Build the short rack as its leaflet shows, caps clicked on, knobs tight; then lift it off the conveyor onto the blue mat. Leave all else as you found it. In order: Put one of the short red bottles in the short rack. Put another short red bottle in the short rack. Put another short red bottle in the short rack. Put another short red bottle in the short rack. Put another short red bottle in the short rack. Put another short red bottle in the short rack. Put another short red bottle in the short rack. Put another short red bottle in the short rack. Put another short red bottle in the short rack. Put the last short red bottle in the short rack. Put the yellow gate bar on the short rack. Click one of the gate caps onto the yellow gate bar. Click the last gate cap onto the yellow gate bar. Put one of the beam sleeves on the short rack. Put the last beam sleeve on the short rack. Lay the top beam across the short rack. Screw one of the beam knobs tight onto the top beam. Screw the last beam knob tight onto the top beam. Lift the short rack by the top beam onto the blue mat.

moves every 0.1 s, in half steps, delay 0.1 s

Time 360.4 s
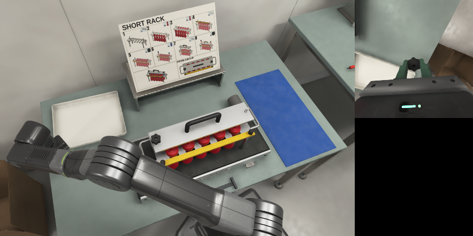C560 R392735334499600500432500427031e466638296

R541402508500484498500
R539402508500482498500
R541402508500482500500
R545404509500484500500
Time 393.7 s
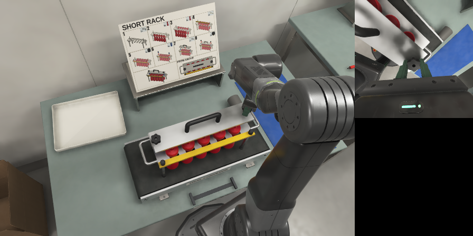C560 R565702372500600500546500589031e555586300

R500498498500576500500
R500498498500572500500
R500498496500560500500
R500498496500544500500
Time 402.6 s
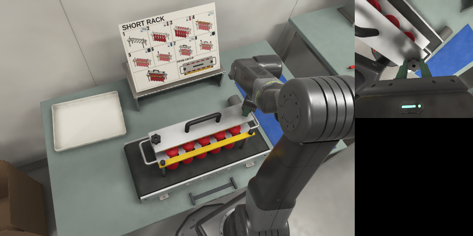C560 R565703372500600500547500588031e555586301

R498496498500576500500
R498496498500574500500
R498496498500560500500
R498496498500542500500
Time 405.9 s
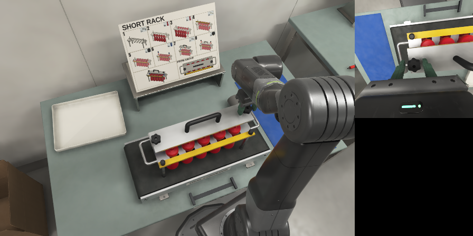C560 R565703372500600500410500457047e555586301

R498500498500396500500
R498500498502398500500
R498500498502398500500
R500500498500396500500
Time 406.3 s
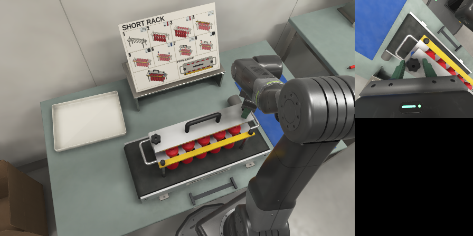C560 R565703372499600500466500406047e555586300

R500500500500396500500
R500498500502398500500
R500498500502402500500
R500500498500418498500
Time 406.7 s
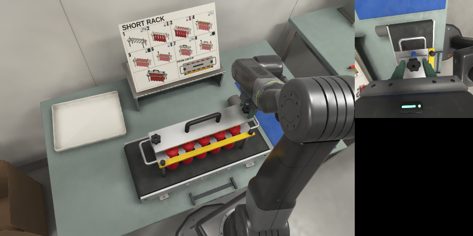C560 R565703372499600500543500410047e555586301

R500500498500442498500
R498500498500470500500
hold
R500500498500498500500
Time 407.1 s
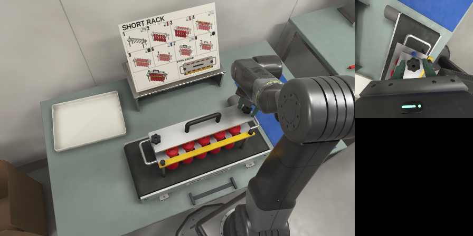C560 R565703372500600500578500438047e555586301

hold
hold
R498498498500502500460
R498498498500502500460
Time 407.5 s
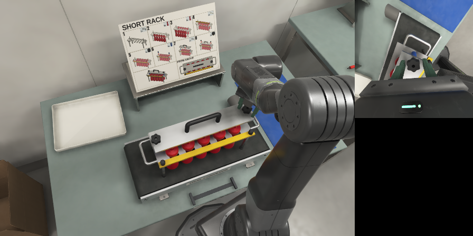C560 R565703372500600500579500438047e555586301

R500498500500500500460
R500500500502500500460
R502500498502500500490
R502500498500500500490
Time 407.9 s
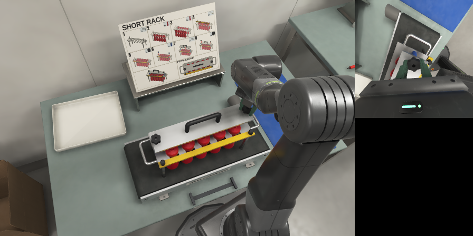C560 R565703372500600500578500438031e555586301

R502500498500502500490
R502500498500516500500
R502500498500532500500
R502498498500552500500
R502498498500566500500
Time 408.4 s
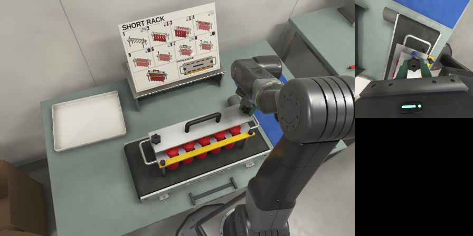C560 R565703372500600500571500429030e555586301

R502500498500574500500
R502500498500576500500
R502500498500574500500
R502498498500574500500
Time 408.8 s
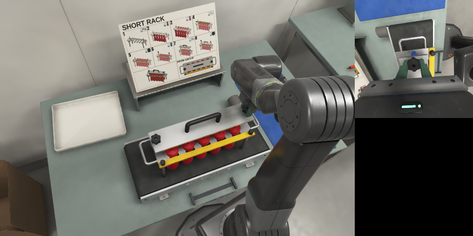C560 R564703372500600500525500403030e555586301

R502498498500576502500
R504500496500576502500
R504498496500574500500
R503498494500574500500
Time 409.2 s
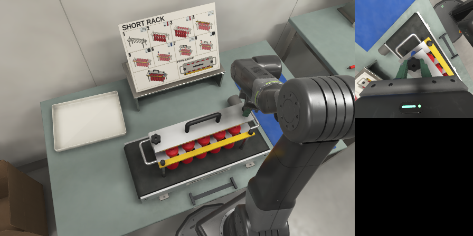C560 R565703372500600500470500405030e555586301

R503498494500576502500
R503498494500576502500
R503498494500576500500
R503498494500574500500
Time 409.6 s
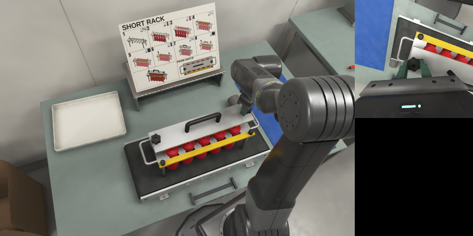C560 R565703372500600501424500435030e555586301

R503498494500574502500
R503498494500576502500
R501498494500576502500
R501498494500574502500
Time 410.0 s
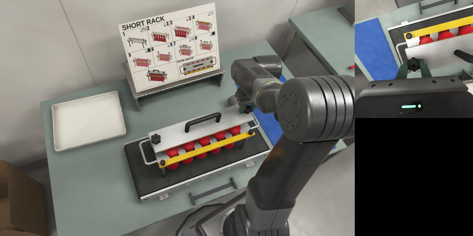C560 R565703372500600501401500486030e555586301

R501498494500574502500
R501498494500576502500
R499498494500576502500
R498498496500576502500
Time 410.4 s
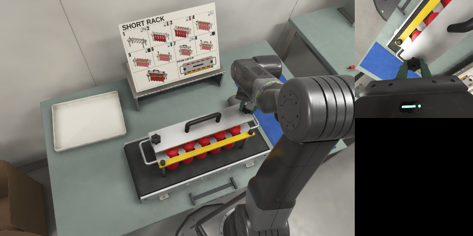C560 R565703372500600501408500540030e555586301

R498498496500574502500
R498498496500574502500
R500498498500576502500
R500498498500574502500
